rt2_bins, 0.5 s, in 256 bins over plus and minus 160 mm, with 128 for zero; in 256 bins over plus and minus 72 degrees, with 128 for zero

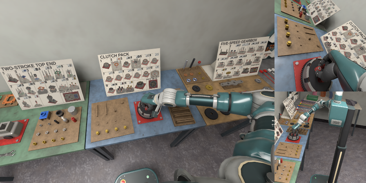R 467 -141 885, 4 0 -100, 72 70 3, 5, tips 15 32 125, 16 60 126, 7 44 68, -10 41 60, -22 40 55. Base. Head -11 53. Camera 126 -19 1528, 59 -11 -80, -19 -98 0

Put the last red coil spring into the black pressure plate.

0 128 128 131 128 128 128 234 127 121 129 127 135 130 128 128 128 128 128 128 128 128 128 128 128 128 128 128
